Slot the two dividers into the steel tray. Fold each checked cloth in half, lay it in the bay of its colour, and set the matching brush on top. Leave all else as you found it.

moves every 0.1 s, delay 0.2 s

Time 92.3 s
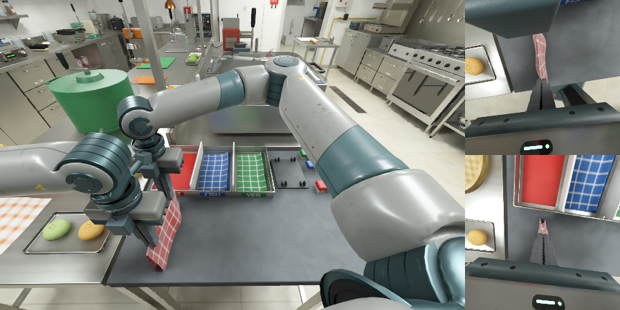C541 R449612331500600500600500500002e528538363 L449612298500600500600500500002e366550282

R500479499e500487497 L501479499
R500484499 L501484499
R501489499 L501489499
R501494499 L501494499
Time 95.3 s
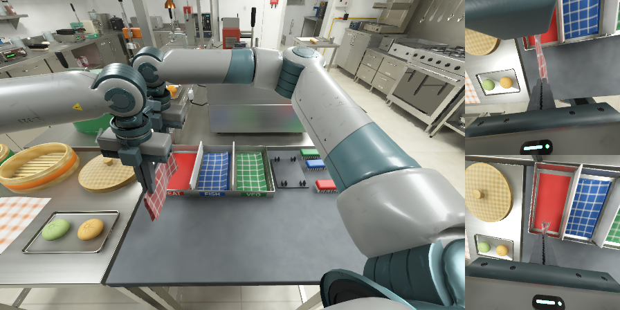C541 R442596359487599499599513500002e536534364 L442596326487599499599513500002e375533287

R490499545501501504500 L492499543502500504500e519494512
R490499544501500504500 L491499543502500504500e521487511
R491499543501500504500 L491498542502500504500e521489511
R491500541 L490499540e520498512
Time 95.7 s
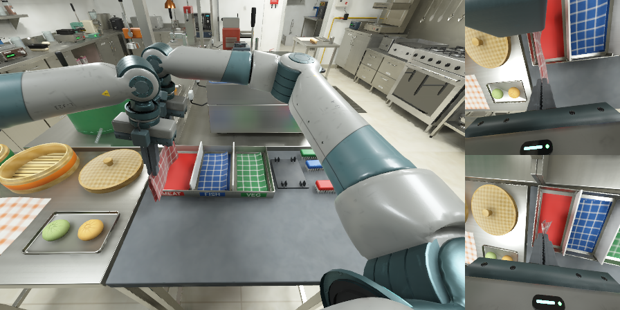C541 R438596375482598499598518500002e535537364 L439597342482598500598518500002e381533292

R491503538 L490503537e517505512
R489510531 L489511530
R488516523 L488518522
R488521512 L488523512
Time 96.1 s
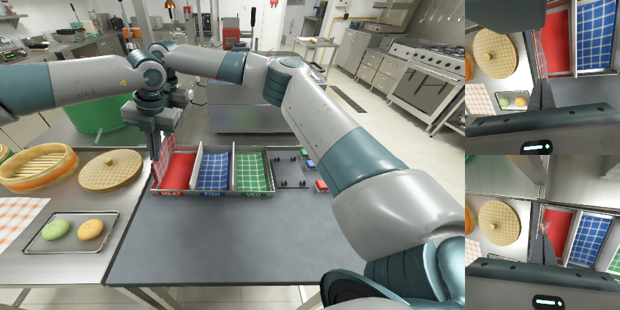C541 R435597390480598499598520500002e530539363 L435597357479598500598521501002e388530296

R490523505502500501500 L490524504
R493521501 L493522500
R495519499 L495519498
R498513498 L497513498
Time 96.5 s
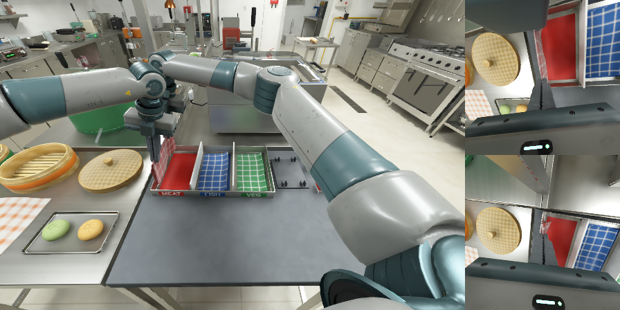C541 R431605395479598500598521500002e524544362 L431605362479598501598521501002e389535297

R498509499 L498508499
L499504499
hold
hold
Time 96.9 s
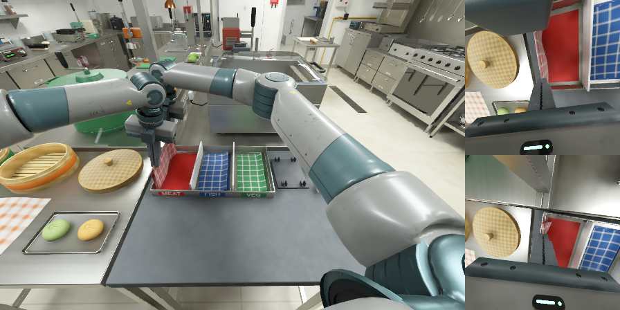C541 R430610395479598500598521500002e523547363 L429610362479598501598521500002e387538297

R501499498
hold
hold
hold
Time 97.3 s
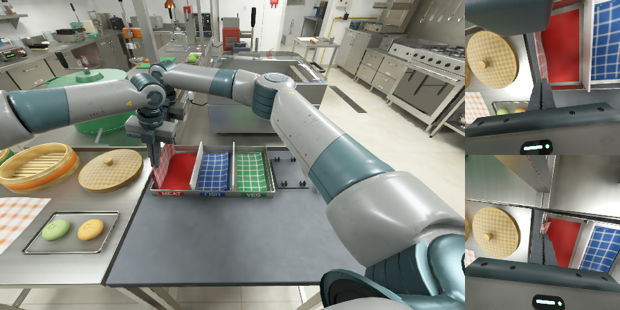C541 R430610395479598500598521500002e523548363 L429610362479598501598521500002e387539297

hold
hold
hold
hold
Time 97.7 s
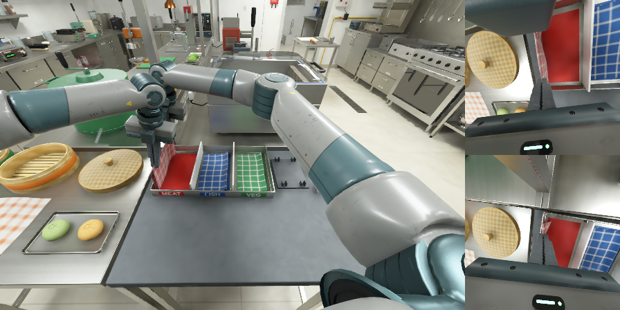C541 R430610395479598500598521500002e523548363 L429610362479598501598521501002e387539297

hold
R501501499 L501501499
R501503499 L502503499
R503505499500500501500e501503500 L503506499499500501500
R504506499e501503501 L505507499
R508507499 L508507499500500501500
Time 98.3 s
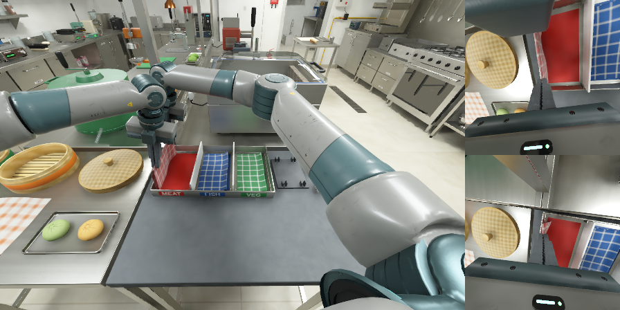C541 R430611395479598500598521500002e523548363 L430611362479598501598521500002e388539297

R510508498500500501500 L511507499
R513511498 L513510499500500501500
R515513499 L514511499500500501500
R516513499499500501500 L515513499
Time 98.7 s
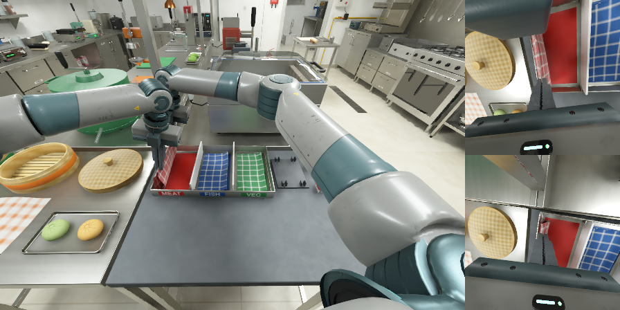C541 R432614395478597500597522500002e527549364 L433614362478598500598522500002e390540299

R517514499 L516514499
R517514498500500501500 L516515498500501501500
R517515499500500501500 L515515498
R516515499 L515515498501500501500
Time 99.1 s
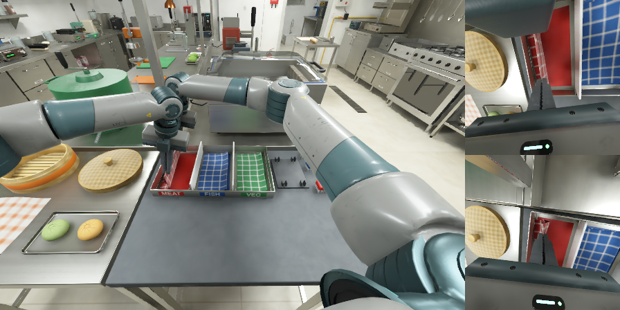C541 R438619395477597500597523500002e533552365 L438619362477597500597523500002e393543301

R514515499500500501500 L515515498
R513515499 L514515498500500501500
R513514499e510507501 L513514498
R512513499500500501500 L512513498500500501500e513509506
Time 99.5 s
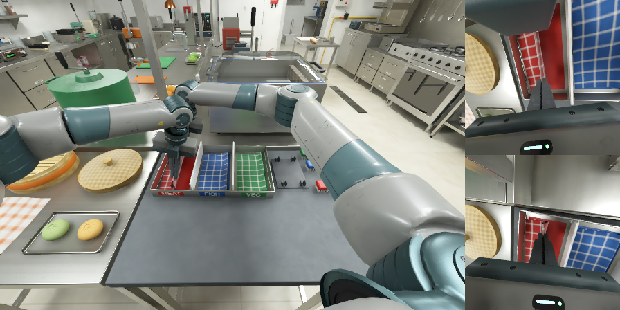C541 R444625395476597500597524500002e540556366 L443625362476597501597524500002e397546303

R510511498 L511512498
R509507498 L509508499
R507507498500500501500 L507508498500500501500
R506505499 L505505499
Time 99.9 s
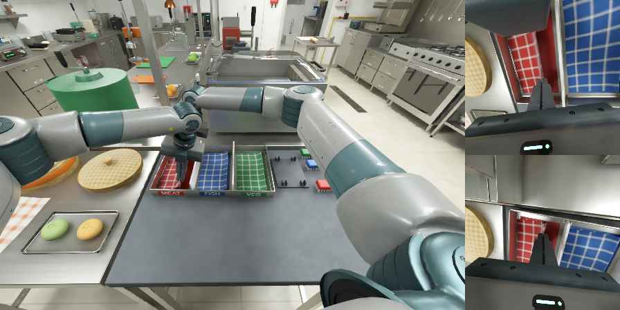C541 R448630395475597500597525500002e545557366 L448630362475597500597525500002e402549305

R504503499 L504502499
L503500499
hold
hold
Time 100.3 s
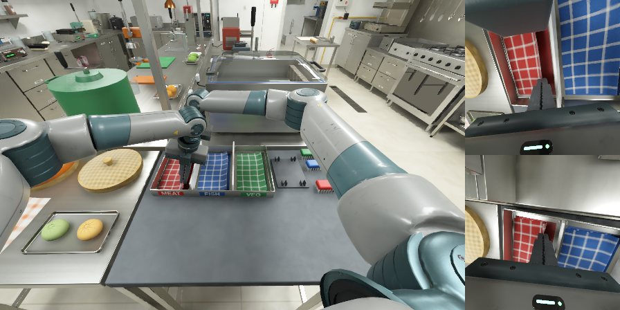C541 R450632395474597499597526500002e547558366 L450632362474597500597526500002e404550306

hold
hold
hold
R499498498 L498498498
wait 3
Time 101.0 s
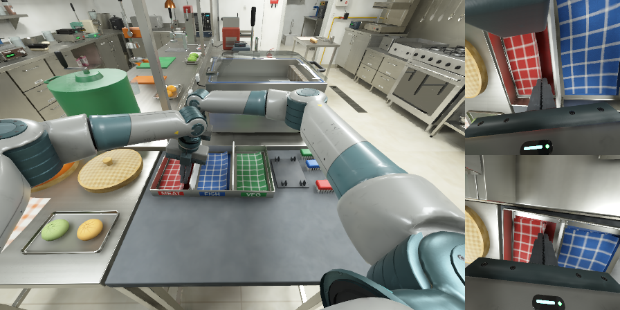C541 R450632395474597499597526500002e547559366 L450632362474597500597526500002e404550307

hold
R499499499501500500515 L500499499500500500515
R499499499501500500509 L500499499500500500509
hold
hold
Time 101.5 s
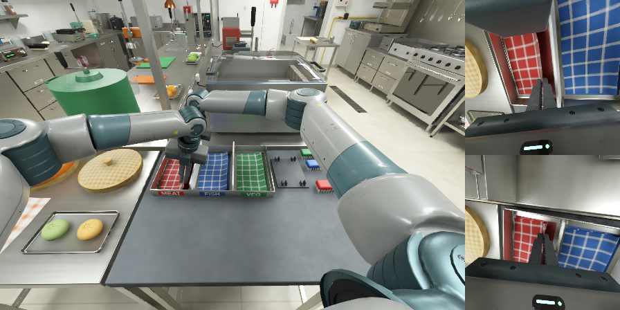C541 R450632395474597500597526500017e547558366 L450632362474597500597526500017e404550307

R501498498500500498500 L500499498500500498500
R503497498500500494500 L502497498500500494500
R504495498500500490500 L503495498500500490500
R505494498500500487500 L505494498500500488500
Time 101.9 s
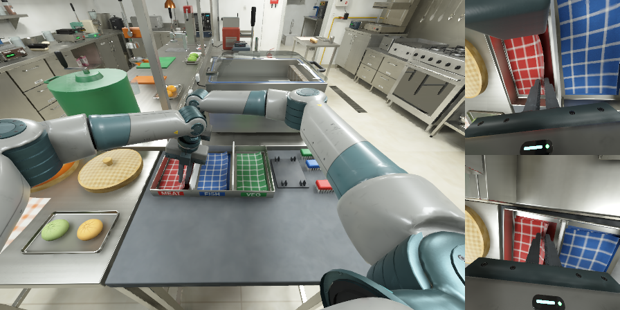C541 R450632395474597500597526500011e547558366 L450632362475597500597525500011e404550306

R505492498500500487500 L505492499500500488500
R506489499500500489500 L505490499500500489500
R505485499500500491500 L504485499500500491500
R504480499500500493500 L503481499500500492500
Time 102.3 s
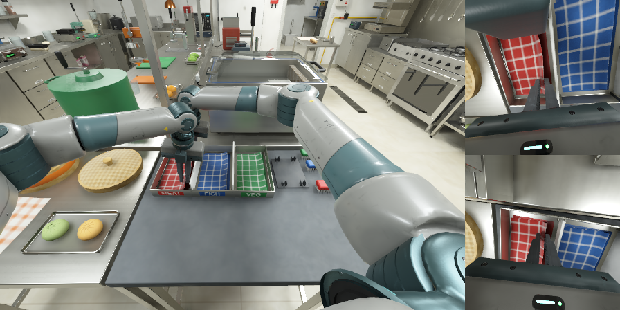C541 R452630395488599500599512500011e540555366 L452630362487599500599513500011e398551304

R501474498500500494500 L501475499500500494500
R499471498 L498471498500500496500
R496469498500500497500 L497469498500500497500
R496471499 L496471498
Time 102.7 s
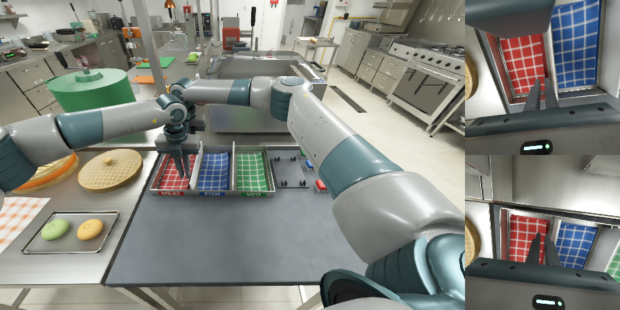C541 R453623395498600500600502500011e534549365 L453622362498600500600502500011e393549301

R496476499 L496476499
R498481499 L497482499
R499487499 L498488500
R500492499 L499493499
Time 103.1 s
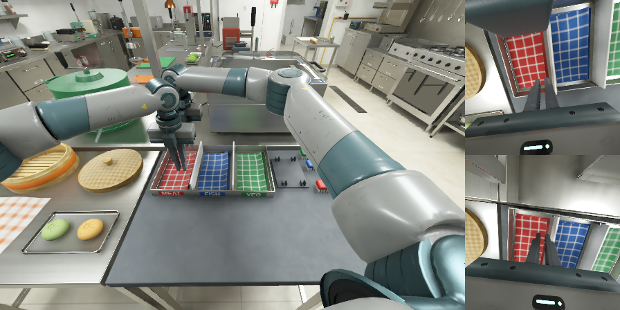C541 R452614395500600500600500500011e532545364 L452614362500600500600500500011e392545301

hold
hold
R500499498
hold
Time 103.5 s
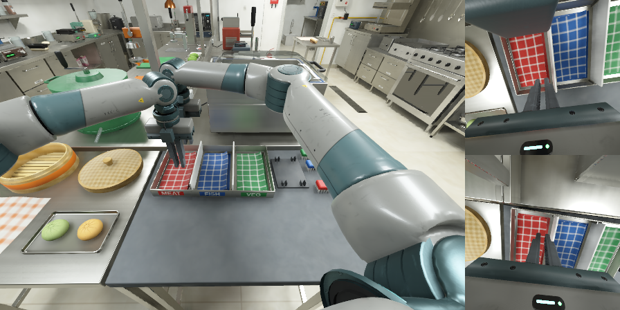C541 R451611395500600500600500500011e531543364 L451611362500600500600500500011e392543300

R501499498 L500499497500500500509
R503499499 L499498495
R507499499 L498497491500500500509
R511498499 L497496487
R517498499500502500500e513498502 L496494481500500500509
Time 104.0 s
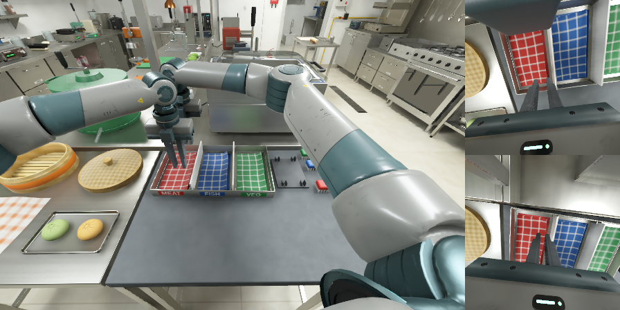C541 R452611395500600500600500500011e532543364 L451610361500600500600500500030e391543300

R522498500500506500500e519497502 L495493476
R527499500500510500500 L494492471500500500509
R532500499500514500500 L493492468
R536501500500516500500 L492490466500500500509
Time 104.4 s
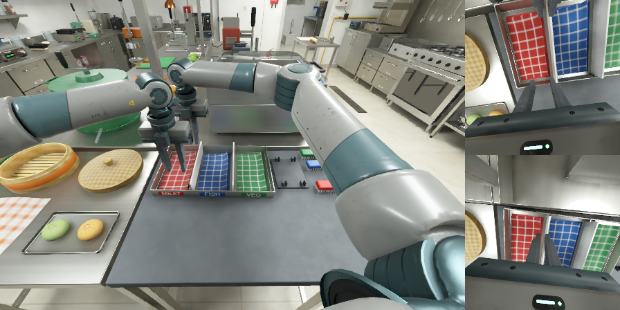C541 R458611395500600500600500496011e537543365 L450609355500600501600500500048e387543297

R539500500500517500500 L492489463
R542499501500518500500 L491487460500500500508
R544498501499518500500e537499498 L490486458499500500500
R547499501499518500507e539498496 L490485457499500500509
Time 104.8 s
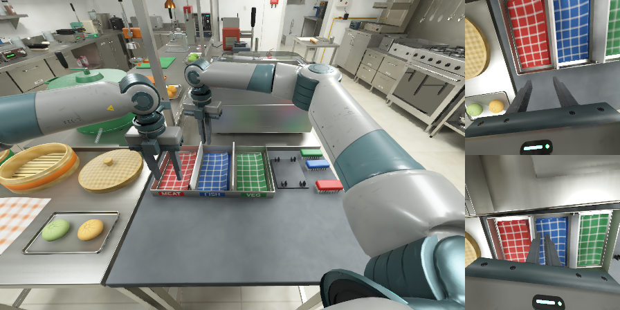C541 R471612396500600500597501476011e550543366 L447606342500600501600500500065e379540292

R550499501499517499500 L490485456
R553500501500517499514 L489487455499500500509
R554499501500517500500 L489488455e479491478
R556500501500518500506 L489489456499500500509e480490478
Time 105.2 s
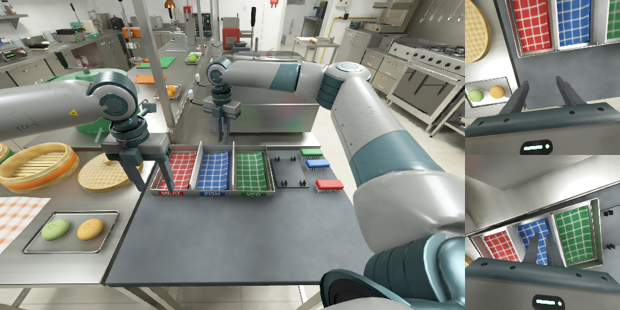C541 R489611398500600500589500455025e566542365 L444600327500600501600500500083e371537285

R558500501500518500500 L490489458
R559500501500518499507 L491489460499500500509
R560500501499517499500 L492489463
R560500502499517499507 L493490466499500500510
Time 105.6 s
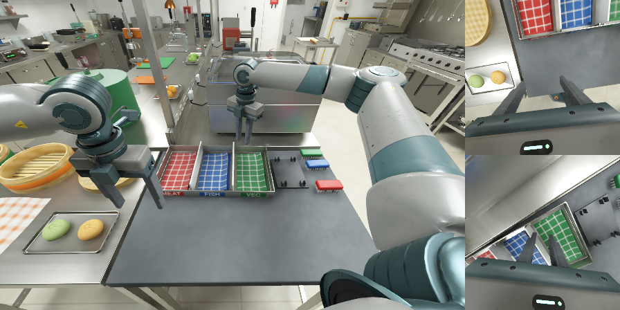C541 R509612399499600501577501436038e584543361 L440597312500600501600500500101e364533276

R560500501500517500500e540502480 L493491469
R560500501500518500507 L493493473499500500509
R560500501500518500500 L494493477
R559499501500518499500 L496495482500500500509
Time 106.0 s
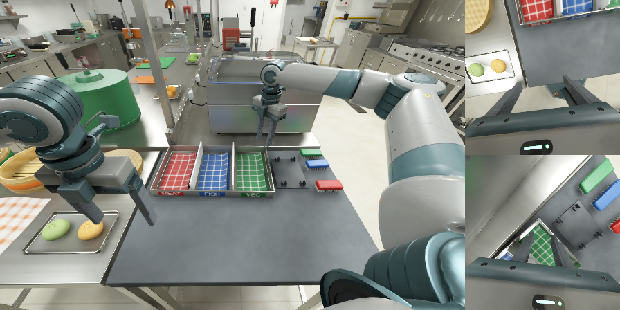C541 R531612400499600500561500421052e600545354 L437594300500600501600500500120e359531270

R558499502500517499500 L497496487
R556498502500517499500 L498498491
R554498502500518499500
R551499502500518500500 L499499497
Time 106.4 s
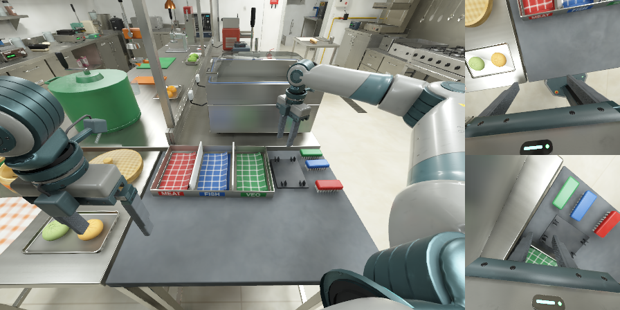C541 R552612402500600500542500409052e614547345 L436592295500600501600500500128e357530266

R549501502500518500500
R546506501500517500500e517502483
R540513500500517499500 Le500499500
R532520499500514499500
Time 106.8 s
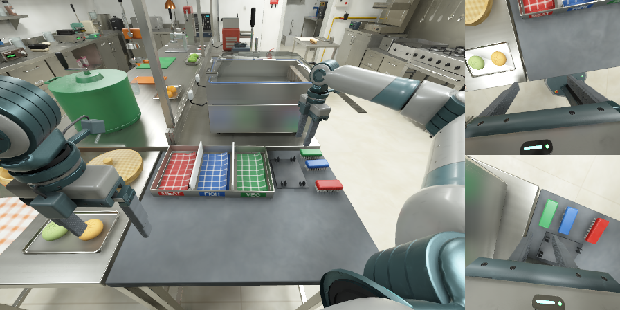C541 R571613403499600500521500402052e624549338 L436592294500600501600500500128e356529265

R522525499
R514529500
R506527500
R502524499
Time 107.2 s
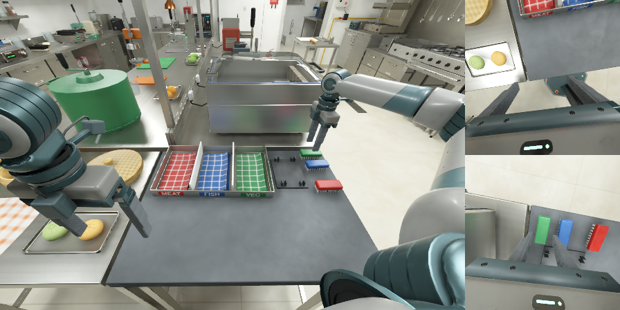C541 R582621404500600499506500400052e629550333 L436592294500600501600500500128e356529265

R500520499
R499515499
R499510498
R499505498
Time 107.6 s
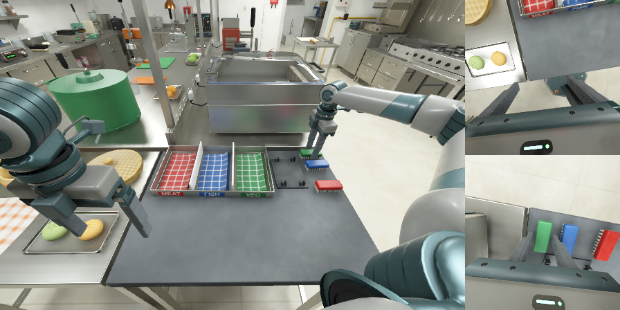C541 R583630404500600500506500400052e629552333 L436592294500600501600500500128e356529265

R500502499
R500500499
hold
hold
